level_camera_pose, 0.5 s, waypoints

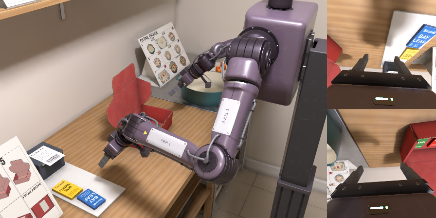R 73 739 1531, -61 74 27, -39 0 -92, 110. L -185 783 1030, -48 84 27, -49 0 -87, 76. Base. Camera 885, 1 49 87, 100 -2 0
R518685633439574527461500408110 L454696508452584527451500413076 B500500500

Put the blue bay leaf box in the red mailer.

L443702480456584532442501419076
